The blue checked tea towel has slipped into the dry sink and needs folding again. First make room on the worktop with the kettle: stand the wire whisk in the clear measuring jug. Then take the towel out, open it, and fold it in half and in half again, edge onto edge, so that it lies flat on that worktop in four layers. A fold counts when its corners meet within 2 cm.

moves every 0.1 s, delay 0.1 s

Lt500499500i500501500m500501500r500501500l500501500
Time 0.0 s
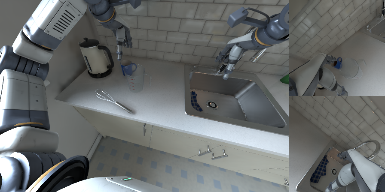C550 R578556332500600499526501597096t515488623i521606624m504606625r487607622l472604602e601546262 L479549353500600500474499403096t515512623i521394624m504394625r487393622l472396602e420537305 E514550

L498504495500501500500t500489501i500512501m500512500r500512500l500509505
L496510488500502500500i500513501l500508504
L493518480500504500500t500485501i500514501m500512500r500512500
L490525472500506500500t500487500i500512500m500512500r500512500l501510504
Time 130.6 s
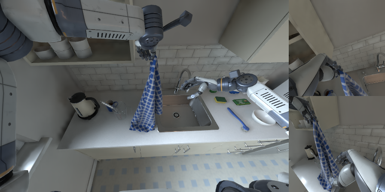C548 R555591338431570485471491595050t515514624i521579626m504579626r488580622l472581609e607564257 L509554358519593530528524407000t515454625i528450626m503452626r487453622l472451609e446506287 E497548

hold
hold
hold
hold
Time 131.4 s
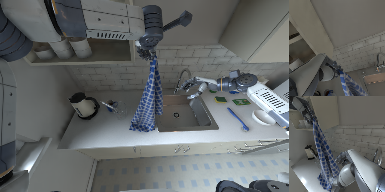C548 R555591338431570485471491595050t515514624i521579626m504579626r488580622l472581609e607564257 L509554358519593530528524407000t515454625i528450626m503452626r487453622l472451609e446506287 E497548

hold
hold
hold
hold
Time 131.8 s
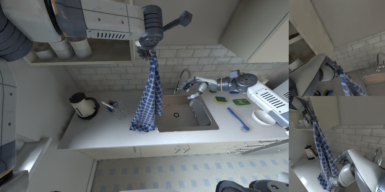C548 R555591338431570485471491595050t515514624i521579626m504579626r488580622l472581609e607564257 L509554358519593530528524407000t515454625i528450626m503452626r487453622l472451609e446506287 E497548

hold
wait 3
L502506503502501501500
L503512507503502501500e504503503
L504517509504503500500e504506505
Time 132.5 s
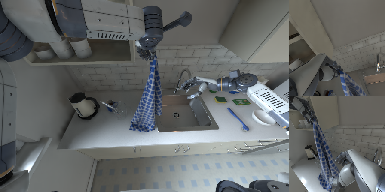C548 R555591338431570485471491595050t515514624i521579626m504579626r488580622l472581609e608564257 L509555359519593531527526407000t515454625i528450626m503452626r487453622l472451609e447507287 E497548

L505518510504503500500
L505519510504504501500e502514510
L504518510504504501500e500518512
L504518510504503501500e500517510
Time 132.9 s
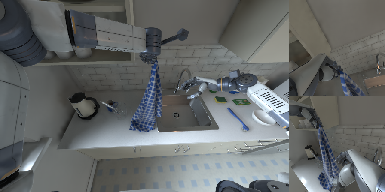C548 R555592338431570485471491595050t515514624i521579626m504579626r488580622l472581609e607564257 L511563363520591535522531408000t515454625i528450626m503451626r487453622l472451609e448511291 E497548

L504519511504503500500
L505519510505503500500e502518509
L504518510505503501500e500521509
L504516509504503501500e501518508
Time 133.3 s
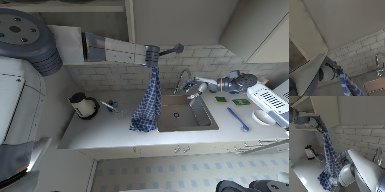C548 R555592338431570485471491595050t515514624i521579626m504579626r488580622l472581609e607564257 L513571368521589540517537409000t515454625i528450626m503451626r487453622l472451609e449519295 E497548

L503513507503502500500
L502507503
hold
hold
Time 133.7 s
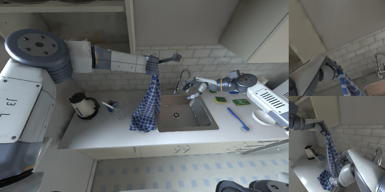C548 R555592338431570485471491595050t515514624i521579626m504579626r488580622l472581609e607564257 L514577371522587543514541410000t515454625i528450626m503451626r487453622l472451609e450525297 E497548

hold
hold
R500501500
R500503500e500504500 Le500501499
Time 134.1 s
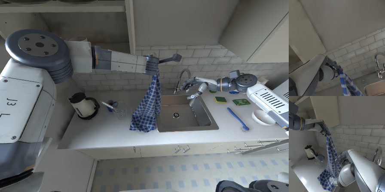C548 R555592338431570485471491595050t515514624i521579626m504579626r488580622l472581609e607564257 L514577371522587543514541410000t515454625i528450626m503451626r487453622l472451609e450525297 E497548

R500506500e500507500 L500499500e499503498
R500508500e500509500 Le499504498
R500509500e500510500 Le499504498
R500512500e500512500 Le499506497
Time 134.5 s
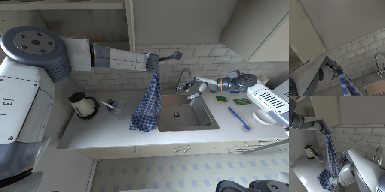C548 R555592338431570485471491595050t515514624i521579626m504579626r488580622l472581609e607564257 L514574371522587543514541410000t515454625i528450626m503451626r487453622l472451609e449523297 E497548

R500514500e500514500 Le499507497
R500515500e500515500 Le499508497
R500517500e500517500 Le499508496
R500518500e500519500 L499499500e499510496
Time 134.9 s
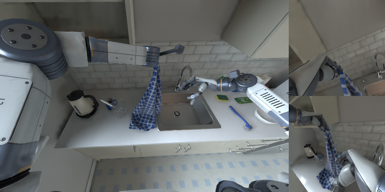C548 R555592338431570485471491595050t515514624i521579626m504579626r488580622l472581609e607564257 L515568371522587543514541410000t515454625i528450626m503451626r487453622l472451609e449520296 E497548

R500519500e500519500 Le499511496
R500520500e500519500 Le500511496
R500521500e500520500 Le500512496
R500522500e500520500 Le501512496
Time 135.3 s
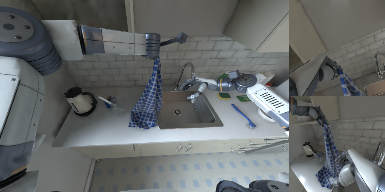C548 R555592338431570485471491595050t515514624i521579626m504579626r488580622l472581609e607564257 L514560371522587543515541410000t515454625i528450626m503451626r487453622l472451609e449517294 E497548

R500522500e500521500 Le501513496
R500521500e500521500 Le501513496
R500521500e500521500 Le501513496
R500521500e500521500 Le502513496
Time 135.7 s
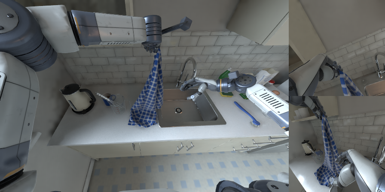C548 R555593338431570485471491595050t515514624i521579626m504579626r488580622l472581609e607565257 L514549371522587543514541410000t515454625i528450626m503451626r487453622l472451609e449514291 E497548

R500521500e500521500 L500500500e502514496
R500520500e500520500 Le502514496
R500519500e500520500 Le502515496
R500518500e501519500 Le503515496
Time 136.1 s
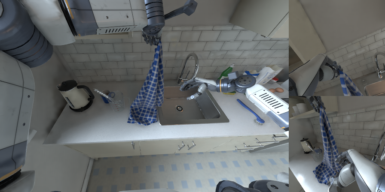C548 R555593338431570485471491595050t515514624i521579626m504579626r488580622l472581609e607565257 L514542371522587543514541410000t515454625i528450626m503451626r487453622l472451609e450510290 E497548

R500516499e501519500 Le503515496
R500513500e500516500 L500500499e503513497
R500512500e500513500 Le503510498
R500511500e500510500 Le502508499
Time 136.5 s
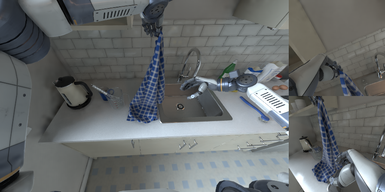C548 R555591338430570485471491595050t515514624i521579626m504579626r488580622l472581609e607564257 L514533371522587543514541410000t515454625i528450626m503451626r487453622l472451609e451508289 E497548

R500509500e500509500 Le502507499
R500507500e500506500
R500504500e500504500
hold
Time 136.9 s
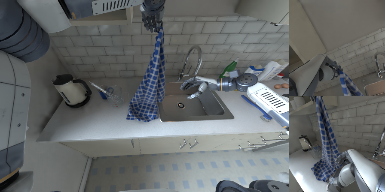C548 R555591338430570485471491595050t515514624i521579626m504579626r488580622l472581609e607564257 L514529371522587544514541410000t515454625i528450626m503451626r487453622l472451609e452507288 E497548

L500501500
hold
R500501500
hold
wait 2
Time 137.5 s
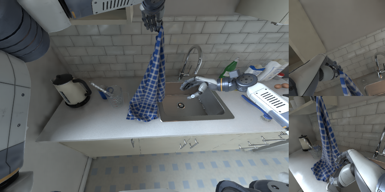C548 R555591338431570485471491595050t515514624i521579626m504579626r488580622l472581609e607564257 L514529371522587544514541410000t515454625i528450626m503451626r487453622l472451609e452507288 E497548

R496506497503501499500t500503500i500496500m500496500r500496500l500497500
R492513493507502497500t500505500i500495500m500494500r500495500l500496500
R487520490511502495500i500495500r500495500l500496500
R483525488514503494500t500504500i500496500m500496500r500495500l500496500
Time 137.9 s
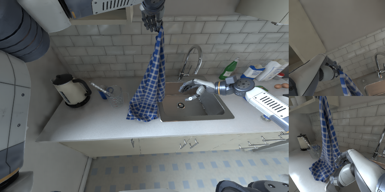C548 R553595336433574492472485595042t515517624i521575626m504575626r488576622l472578609e608563254 L514529371522587544514541410000t515454625i528450626m503451626r487453622l472451609e452507288 E497548

R482528487516503493500t500501500i500499500m500499500r500497500l500497500
R481529486517503493500t500509499i500494499m500496499
R480530486517504493500t500502500i500499500m500499500
R481529487516504493500t501509499i500494499m500497499
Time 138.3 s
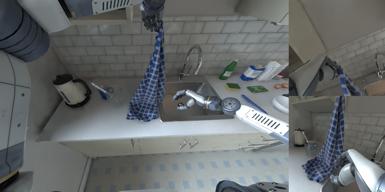C548 R545608331441580513473466590033t515523624i521571625m504571625r488573622l472575609e610561247 L514529371522587544514541410000t515454625i528450626m503451626r487453622l472451609e452507288 E497548

R480526490514503494500t500498500i500502500m500501500
R479523493513503495500
R478523495513503494500
R475526496513503494500
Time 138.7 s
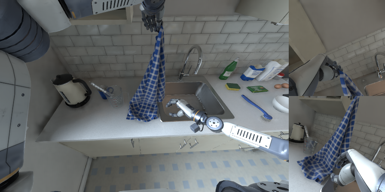C548 R536620328451580533473450582033t515523624i521571625m504571625r488573622l472575609e609564248 L514529371522587544515541410000t515454625i528450626m503451626r487453622l472451609e452507288 E497548

R472526499513503494500
R470526500513502495500e478543503
R469526501512502495500
R470526501512503494500
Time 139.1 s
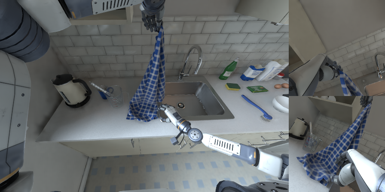C548 R523633328460575552471436571034t515522624i521572625m504572625r488573622l472575609e599585251 L514529371522587544514541410000t515454625i528450626m503451626r487453622l472451609e452507288 E497548

R472524501511503495500
R476519501509502496500
R484513501506501497500
R492506500
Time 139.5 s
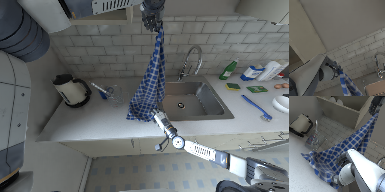C548 R513641329466570563468429563034t515522624i521572625m504572625r488573622l472575609e590595252 L514529371522587544514541410000t515454625i528450626m503451626r487453622l472451609e452507288 E497548

R499501500
R501500500500500500500
hold
R500500500
R499502503
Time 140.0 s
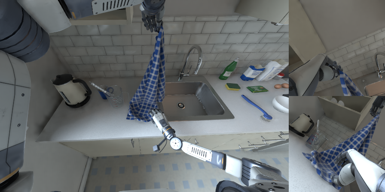C548 R512642329467570564468428562034t515522624i521572625m504572625r488573622l472575609e588597252 L514529371522587544514541410000t515454625i528450626m503451626r487453622l472451609e452507288 E497548

R496505510
R495507514
R496508513
R498509509
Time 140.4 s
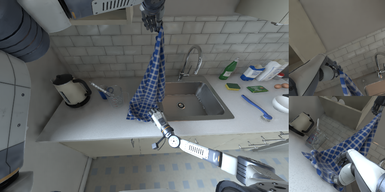C548 R511644333467570564468428562034t515522624i521572625m504572625r488573622l472575609e586599254 L514529371522587544515541410000t515454625i528450626m503451626r487453622l472451609e452507288 E497548

R499508506
R499506505
R499504506
R500502507
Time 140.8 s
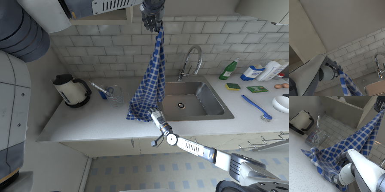C548 R510647336467569564468428562034t515522624i521572625m504572625r488573622l472575609e583600256 L514529371522587544514541410000t515454625i528450626m503451626r487453622l472451609e452507288 E497548

R500500508
R500500508
R499500508
R500500508
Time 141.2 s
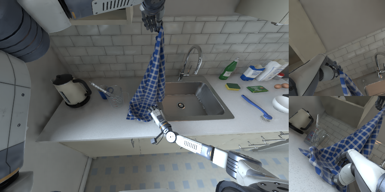C548 R510647340467569564468428562034t515522624i521572625m504572625r488573622l472575609e581600258 L514529371522587544514541410000t515454625i528450626m503451626r487453622l472451609e452507288 E497548

R500500508
R500499506
R500500503
hold
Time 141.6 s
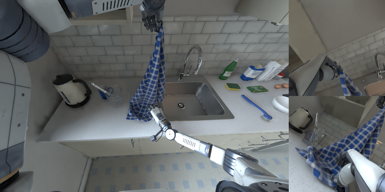C548 R510647343467569564468428562034t515522624i521572625m504572625r488573622l472575609e580600260 L514529371522587544514541410000t515454625i528450626m503451626r487453622l472451609e452507288 E497548

hold
hold
R496500500
R493500501
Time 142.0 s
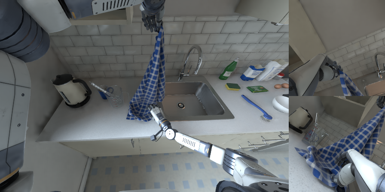C548 R510647343467569564468428562034t515522624i521572625m504572625r488573622l472575609e580600260 L514529371522587544514541410000t515454625i528450626m503451626r487453622l472451609e452507288 E497548

R492500501
R492500501
R492501501
R492501501
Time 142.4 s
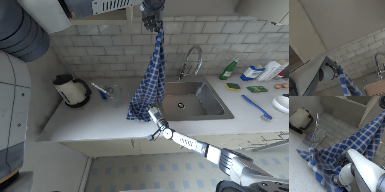C548 R506648343467570564468428562034t515522624i521572625m504572625r488573622l472575609e578602261 L514529371522587544514541410000t515454625i528450626m503451626r487453622l472451609e452507288 E497548

R493500501
R493500501
R492500501
R493500501
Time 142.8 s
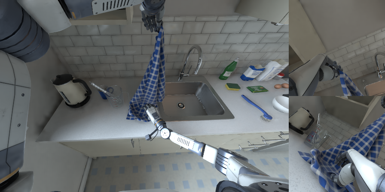C548 R503648344467570564468428562034t515522624i521572625m504572625r488573622l472575609e575603261 L514529371522587544514541410000t515454625i528450626m503451626r487453622l472451609e452507288 E497548

R496500501
hold
hold
R497500502
R494500504
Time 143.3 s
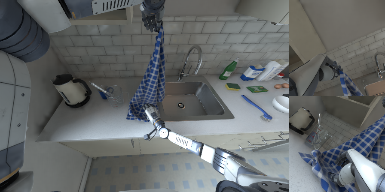C548 R501648344467570564468428562034t515522624i521572625m504572625r488573622l472575609e573604262 L514529371522587544514541410000t515454625i528450626m503451626r487453622l472451609e452507288 E497548

R493500506e494500507
R493499506e494500507
R493499505e493501505
R492500504
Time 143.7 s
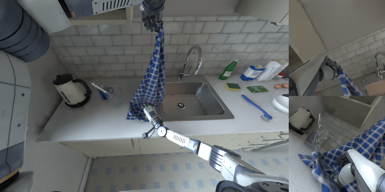C548 R499648347467570564468428562034t515522624i521572625m504572625r488573622l472575609e571604264 L514529371522587544515541410000t515454625i528450626m503451626r487453622l472451609e452507288 E497548

R491500503
R492500502
R492499502
R492499502
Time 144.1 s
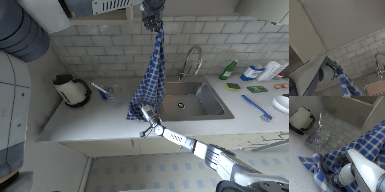C548 R495648348467570564468428562034t515522624i521572625m504572625r488573622l472575609e568605265 L514529371522587544514541410000t515454625i528450626m503451626r487453622l472451609e452507288 E497548

R492500503
R492500502
hold
hold
